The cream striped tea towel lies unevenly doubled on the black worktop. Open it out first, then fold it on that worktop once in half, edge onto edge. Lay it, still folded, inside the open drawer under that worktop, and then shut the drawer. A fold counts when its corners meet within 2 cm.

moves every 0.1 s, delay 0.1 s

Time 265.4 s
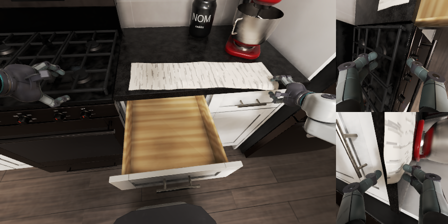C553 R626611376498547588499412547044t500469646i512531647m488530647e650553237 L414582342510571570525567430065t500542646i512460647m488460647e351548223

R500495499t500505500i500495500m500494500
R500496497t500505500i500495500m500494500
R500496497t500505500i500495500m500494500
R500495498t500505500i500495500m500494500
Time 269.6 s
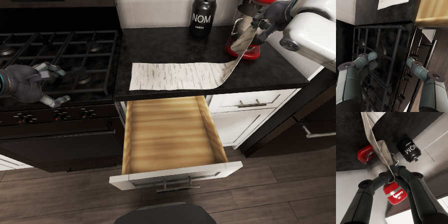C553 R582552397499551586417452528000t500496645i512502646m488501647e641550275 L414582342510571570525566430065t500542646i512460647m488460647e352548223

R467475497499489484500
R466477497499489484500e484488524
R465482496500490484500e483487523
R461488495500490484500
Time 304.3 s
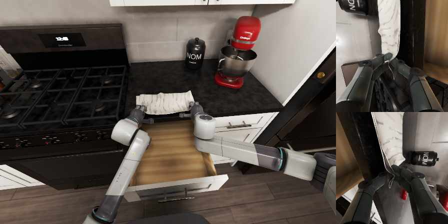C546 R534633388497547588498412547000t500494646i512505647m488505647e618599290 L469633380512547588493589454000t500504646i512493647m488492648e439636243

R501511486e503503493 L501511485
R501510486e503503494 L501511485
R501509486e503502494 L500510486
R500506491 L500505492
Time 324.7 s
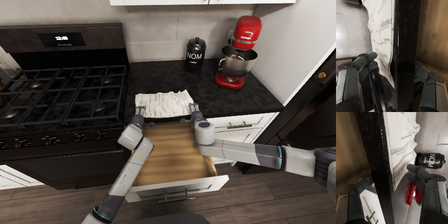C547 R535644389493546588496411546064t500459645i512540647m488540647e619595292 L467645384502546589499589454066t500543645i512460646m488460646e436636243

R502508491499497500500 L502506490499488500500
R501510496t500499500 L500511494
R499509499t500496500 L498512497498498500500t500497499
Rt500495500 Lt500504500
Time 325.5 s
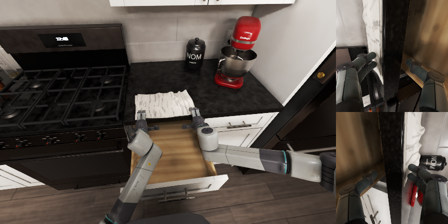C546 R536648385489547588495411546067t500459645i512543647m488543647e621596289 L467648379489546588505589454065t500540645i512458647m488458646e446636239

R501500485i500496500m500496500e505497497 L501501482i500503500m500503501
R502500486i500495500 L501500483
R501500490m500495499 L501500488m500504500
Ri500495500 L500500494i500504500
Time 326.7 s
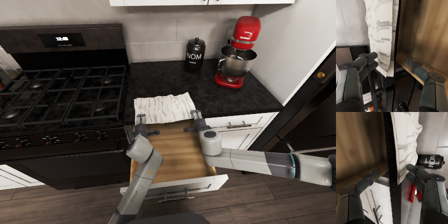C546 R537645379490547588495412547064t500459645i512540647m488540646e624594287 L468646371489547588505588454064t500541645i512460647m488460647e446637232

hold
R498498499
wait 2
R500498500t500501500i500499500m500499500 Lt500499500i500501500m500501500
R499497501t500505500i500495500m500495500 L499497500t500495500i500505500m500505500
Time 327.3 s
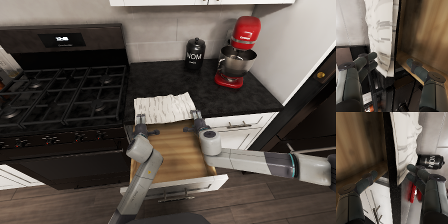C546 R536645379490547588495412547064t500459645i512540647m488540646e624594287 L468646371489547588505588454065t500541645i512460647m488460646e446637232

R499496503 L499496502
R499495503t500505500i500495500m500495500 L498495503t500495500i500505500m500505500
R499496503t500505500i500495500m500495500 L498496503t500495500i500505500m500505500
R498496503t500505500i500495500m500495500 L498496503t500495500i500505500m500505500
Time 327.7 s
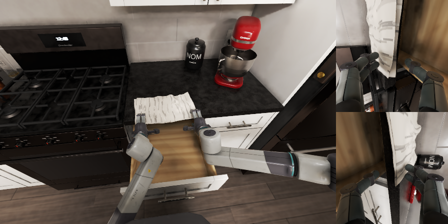C546 R536644381490547588495412547055t500463645i512536647m488536647e624594288 L468645372489547588505588454056t500537645i512464647m488464646e446637233

R499496503t500505500i500495500m500495500 L498496503t500495500i500505500m500505500
R499495503t500505500i500495500m500495500 L498496503t500495500i500505500m500505500
R499495503t500505500i500495500m500495500 L499496502t500495500i500505500m500505500
R498495501t500505500i500495500m500495500 L499495500t500495500i500505500m500505500
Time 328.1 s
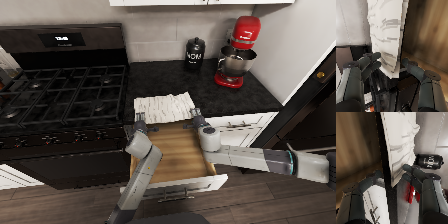C546 R536643382490547588495412547044t500469645i512530647m488530647e624593288 L467644374489547588505588454044t500531645i512470647m488470647e446637235

R499495499t500505500i500495500m500495500 L499495499t500495500i500505500m500505500
R499495498t500505500i500495500m500495500 L500496498t500495500i500505500m500505500
R500496498t500505500i500495500m500495500 L500496497t500495500i500505500m500505500
R500496497t500505500i500495500m500495500 L499496497t500495500i500505500m500505500
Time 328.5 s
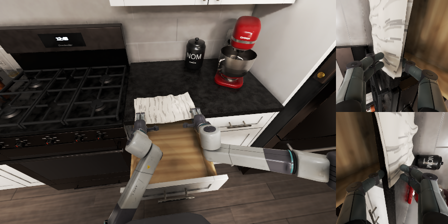C546 R536642383490547588495412547032t500475645i512524647m488524647e624593289 L467642374489547588505588454033t500525645i512476647m488475647e446637235

R500495497t500504500i500495500m500495500 L499496497t500495500i500505500m500505500
R499495498t500504500i500495500m500495500 L499496497t500496500i500505500m500505500
R499496498t500504500i500495500m500495500 L500495498t500496500i500505500m500505500
R499496497t500504500i500495500m500495500 L500496498t500496500i500505500m500505500
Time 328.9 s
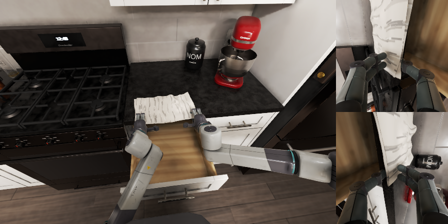C546 R536641382490547588495412547021t500481645i512519647m488519647e624593288 L467641373489547588505588454021t500519645i512481647m488481647e446637234

Rt500504500i500495500m500495500 L499497498t500496500i500505500m500505500
R499497497t500504500i500495500m500495500 L499497497t500496500i500505500m500505500
R499497497t500504500i500494500m500495500 L499497497t500496500i500505500m500505500
R500496497t500504500i500494500m500495500 L499497497t500496500i500505500m500505500
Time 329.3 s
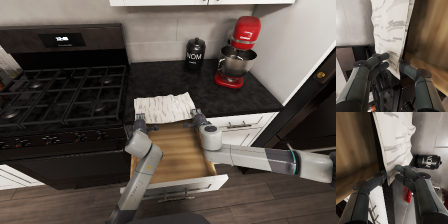C546 R536640381490547588495412547010t500486645i512513647m488513647e624592288 L467640373489547588505588454010t500514645i512487647m488487647e447637234

Rt500504500i500494500m500495500 Lt500496500i500506500m500505500
R499498498t500504500i500494500m500495500 L500498498t500496500i500506500m500505500
R499498498t500505500i500494499m500494499 L500498498t500495500i500506500m500505500
Rt500506500i500492499m500493499 Lt500495500i500507499m500506500
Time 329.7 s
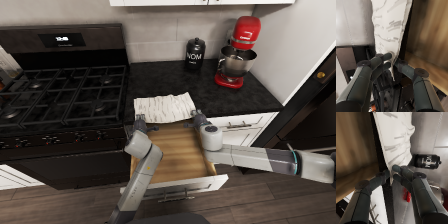C546 R536639381490547588495412547002t500489646i512508648m488509647e625592288 L467640372489547588505588454001t500510646i512492647m488492647e447637234

Rt500502499m500493499 Lt500494499i500508498m500507499
Ri500496498m500492499 Lt500492496i500509496m500507497
Rt500516493i500487494m500488495 Lt500479489i500518491m500516492
R499499499t500528485i500478488m500481489 Lt500469481i500527485m500524486
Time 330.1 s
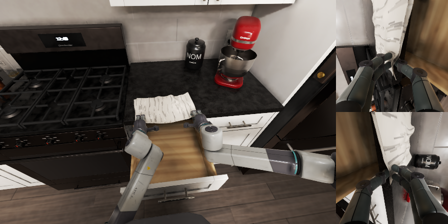C546 R536639381490547588495412547002t500487647i512506649m488506648e625592288 L467639372489547588505588454000t500510647i512493649m488494648e447637234

Rt500535478i500472484m500474484 Lt500467478i500529483m500526484
Rm500474484 Lm500525485
Lt500469479i500527484
Li500527485
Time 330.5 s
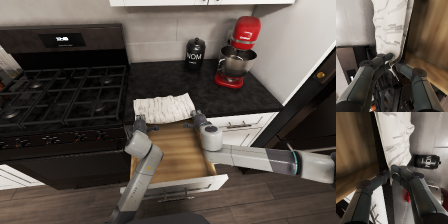C546 R536639381490547588495412547000t500490646i512505648m488507648e625592288 L467639372489546588506589454000t500508646i512495647m488496647e447637234

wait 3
R500475499497500500500e505486505 L498476499496500499500e501499512
R500452498493500499500 L498453498493500498500e504496525
R502442496491501498500 L499442497492500498500t500469480e499494536
R500444493491500499500 L499446494491500499500e499493539
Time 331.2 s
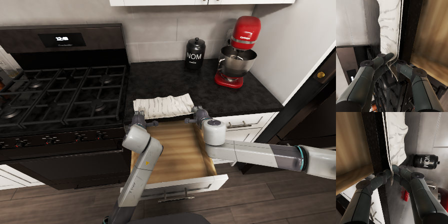C546 R536630380489551585495414551000t500490646i512504647m488506648e627587289 L467630372490551586507586450000t500507646i512496647m488496647e447636239

R501449491488500499500 L498449491489500498500e498490544
R501450490487500499500t500531480 L499451489487500497500e497485550
R501452488486500499500 L498452487486500497500e500480551
R501458487486500499500 L498458487486500498500e511478544
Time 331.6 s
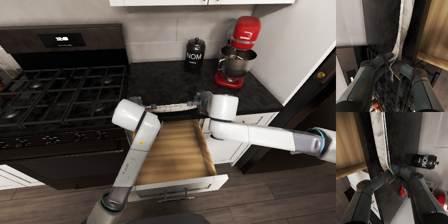C546 R537608377490564576493423564000t500492645i512503647m488506647e629576293 L468608369492564577509577437000t500507646i512496647m488496647e446632257

R502471489488500499500 L498471489488500498500
R502491492492500499500 L498491492492500497500
R501511498498501500500 L497512498498500498500
R499524503502501501500 L497526502502499499500
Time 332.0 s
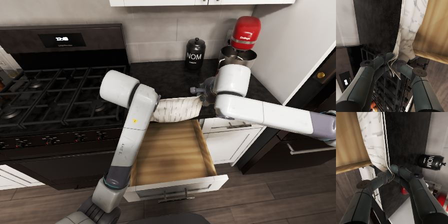C546 R537597372490576564492435576000t500492645i512503647m488506647e629570295 L468597364495576565511565425000t500507646i512496647m488496647e450626269

R499530504504501501500 L496530503504499499500
R499528504504500501500 L497528503504500500500
R500526504505500501500 L497526504505500500500
R500524504505500500500 L497525504505499500500
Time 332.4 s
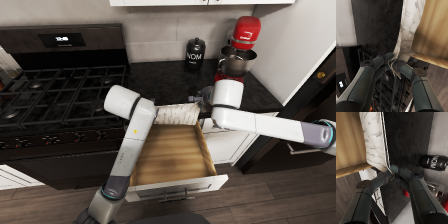C546 R537608374489573567494432573000t500492645i512503647m488506647e629575293 L468608366496573568512568428000t500507646i512496647m488496647e447630260

R500525504505501500500 L497526504505499501500
R500525504505501501500 L497526504505499501500
R500525504505500501500 L497525503505500500500
R500524503505500500500 L497524502505500500500
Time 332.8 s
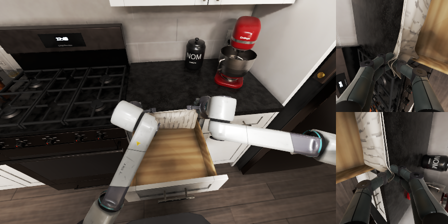C546 R537619376489569572495427569000t500492645i512503647m488506647e629580291 L467619368495569573512573432000t500507646i512496647m488496647e443634253

R500523502504500500500e498508498 L498524501
R500520501e498506499 L498521500502499501500
R501518500e498506499 L498518500
R501517499500500500500e498505499 L498516499500500500500
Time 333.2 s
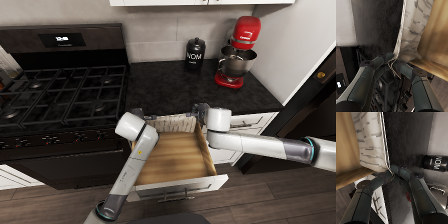C546 R537629377488565575495424565000t500492645i512503647m488506647e628583290 L467629369494565575512576436000t500507646i512496647m488496647e440635247

R500516498499500500500 L497516498499500499500
R500514498499500499500 L497516498498500499500
R500515497498500499500 L497517497
R501515497 L498515496499500500500
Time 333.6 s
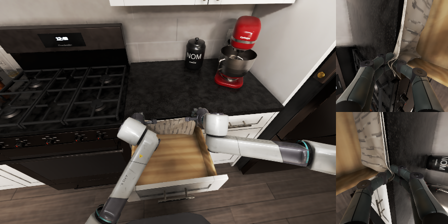C546 R537636377488566574495425566000t500492645i512503647m488506647e627585290 L467636369495567574512574434000t500507646i512496647m488496647e439636244

R501515495499500500500 L498515495498500500500e495501495
R501515494498500500500 L498515494498500500500
R502515493497500499500 L498516492497500500500
R502517490496500499500 L499517489496500500500
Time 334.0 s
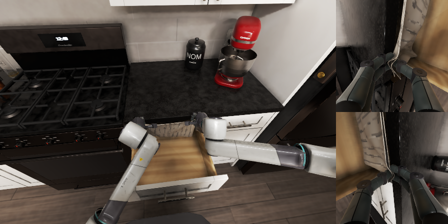C546 R537642375488569572495427569000t500492645i512503647m488506647e627587289 L467642367495569573512573432000t500507646i512496647m488496647e438636242

R502519485494500499500 L500518485493500499500
R503520481491500498500 L500521480491500499500
R504520477490500498500 L500521477490500499500
R504520476490500498500 L500520476490500499500
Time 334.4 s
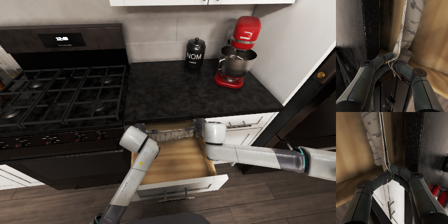C546 R538650369489575565493434575000t500492645i512503647m488506647e627588288 L468651361496575566512566426000t500507646i512496647m488496647e439637238

R503520476489500498500e502498499 L500519476489500498500
R503520475488500498500e501497501 L501521475488501498500
R504522473486500498500 L501523473486501498500
R505525471483499498500 L501525471483501498500
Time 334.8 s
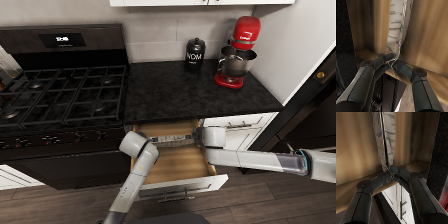C546 R539659359491585552492447585000t500492645i512503647m488506647e628588288 L469659351498585553513553416000t500507645i512496647m488496647e440637234

R504525471481499497500 L501525471481501498500
R504525472481500497500 L501526470481500498500
R504523474482500497500 L501523473482500498500
R504519477484499498500 L501519476483501499500
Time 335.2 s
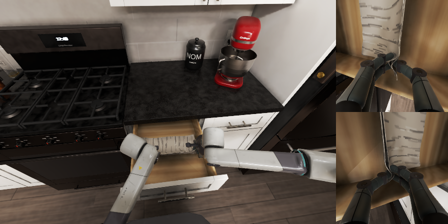C546 R540670346493596528490471595000t500492645i512503647m488506647e627589288 L471670338502596529513529405000t500507645i512496647m488496647e443637233

R503516478484499498500 L500517478484501499500
R504515479484500497500 L500516479484500498500
R503515480484500497500 L500516479484500498500
R503513483486500498500 L500513482486501499500
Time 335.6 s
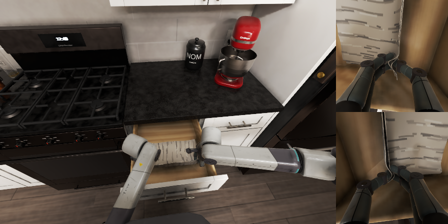C546 R541678336496600504488495599000t500493645i512503647m488506647e624590290 L472678328505600505512505401000t500507645i512496647m488496647e447637234

R503509489491500499500m500475486 L499508488491500499500
R501504496
Ri500476486
hold
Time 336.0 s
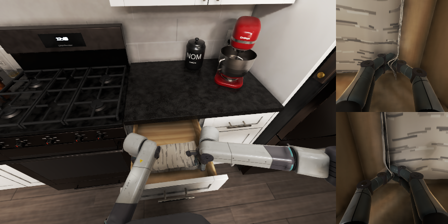C546 R542681331497600491488509599000t500492645i512503646m488505647e622591292 L473681324506600493511492401000t500507645i512497647m488496646e449636236

R501500499 L497505497
Ri500477486 Lt500470480i500525485m500524486
R502500500t500518488i500489492m500487492 L499504498t500482489i500513492m500512493
R503501501t500494498i500512499m500510499 L500503498t500507498i500489498m500489499
R504500502t500476500i500522500m500526500e501496502 L501502499t500525500i500479499m500477500
R504499502t500472501i500530501m500527501 L501500500500500500500t500529501i500471500m500473501
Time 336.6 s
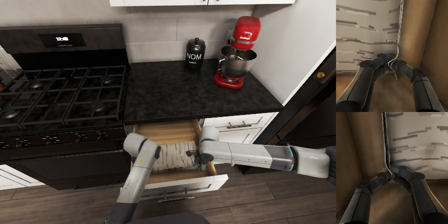C546 R543681331497600491488509599000t500491644i512505645m488507646e623591292 L473681324506600492511492401000t500508644i512494646m488494646e449636236

Rt500478501m500521501 Lt500522501m500477501
R500499500t500492500i500512500m500509500 L500499500t500508500i500488500m500488500
L499499500i500496500m500496500
R499498500
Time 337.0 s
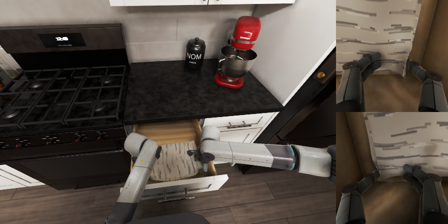C546 R544681332497600491488509599050t500465645i512533646m488533647e623590292 L473681324506600492511492401050t500535645i512468646m488468646e449636236

R499498501 L499499501
hold
R499498501 L499498500
L499498500
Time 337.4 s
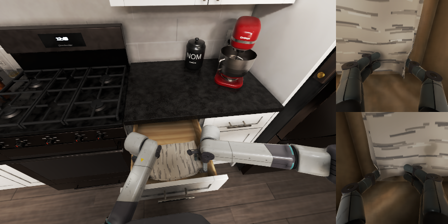C546 R544681333497600491488509599051t500466645i512533646m488533647e623590292 L473681325506600492511492401051t500535645i512467646m488467646e449636237

hold
R499499500 L499499501
R499499501
R499496501 L499496500
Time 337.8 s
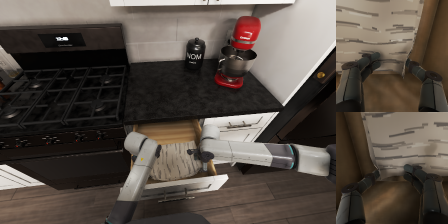C546 R544681333497600491488509599051t500466645i512533646m488533647e623590292 L473681325506600492511492401051t500535645i512467646m488467646e449636237

R499488500 L499487500
R499479500 L499476500e499499507
R500475500 L500472500e493499510
R500475500 L500471501e483500514
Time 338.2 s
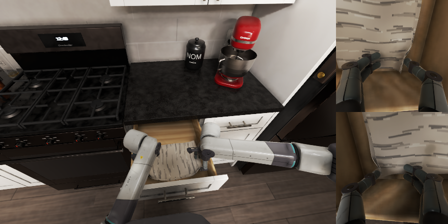C546 R543677334497600491488508599051t500466645i512533646m488533647e624588292 L473676325506600492511492401051t500535645i512467646m488467647e449636238

R499479500 L500475502e452500525
R499483500 L499479501e436496530
R498485499 L497482499e444491528
R499478500 L499472500e446482535
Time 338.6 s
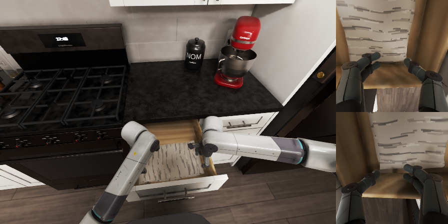C546 R543668334497600491488509599051t500466645i512533646m488533647e625585292 L473665326505600493512492401051t500535645i512467646m488467647e432635247

R500469501 L500458501e441471547
R499461502 L499450502e447462550
R499455502 L498448502e457459546
R499453502 L498453502e470462538
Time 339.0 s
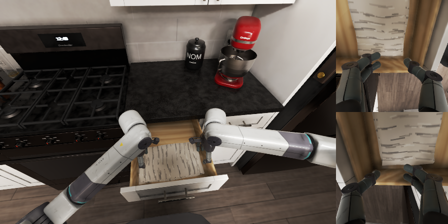C546 R543656335497600491488508599051t500466645i512533646m488533647e627581293 L473650327505600493512493401051t500534645i512467646m488467647e409624265

R499456502 L499464501e482471527
R499461502 L500476501499500499500e490481517
R499470501 L499489500
R499482500
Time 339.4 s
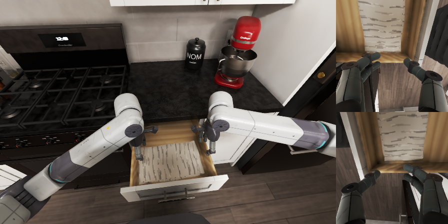C546 R543638336497600491488508599051t500466645i512533646m488533647e629575294 L473634328506600493512492401051t500534645i512467646m488467647e399612277

hold
hold
R500499499
hold
hold
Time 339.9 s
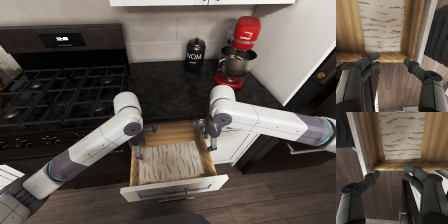C546 R543633336497600491488509599051t500466645i512533646m488533647e629573294 L473634328506600492512491401051t500534645i512467646m488467647e399611277

R500499499
hold
R500499499
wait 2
L505502489502508501500t500497500i500503500m500503500e494494502
L511506479504515501500t500495500i500505500m500505500e489489504
L513507474504518502500t500495500m500505500e487487505
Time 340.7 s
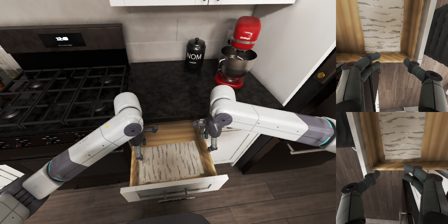C546 R544634336497600491488509599051t500466645i512533646m488533647e629573294 L474634327505600493507493401050t500534645i512467646m488467647e398610277

L512507475504518502500t500495500i500505500m500505500e490487507
L512507475504518501500t500495500i500505500m500505500e492488506
L512508474504518501500t500495500i500505500m500505500e496494504
L512507475504517501500t500495500i500505500m500505500e501499502
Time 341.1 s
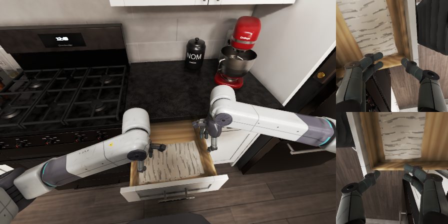C546 R544634336497600491488509599051t500466645i512533646m488533647e629573294 L480638316501600499480499402037t500528645i512473646m488474647e394605280

L512507475504517501500t500495500i500505500m500505500
L512507475504518502500t500495500i500505500m500505500
L512508474504518502500t500495500i500505500m500505500
L511508475503518502500t500495500i500505500m500505500
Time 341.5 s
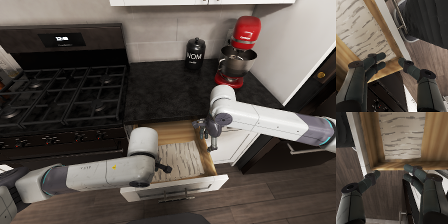C546 R544633336497600491488509599051t500466645i512533646m488533647e629573294 L485641306499600505455504411025t500522645i512479646m488479647e395605281

L511508475503518502500t500495500i500505500m500505500
L511508475503518502500t500495500i500505500m500505500
L510509475503518501500t500495500i500505500m500505500
L508513479503516501500t500495500i500505500m500505500
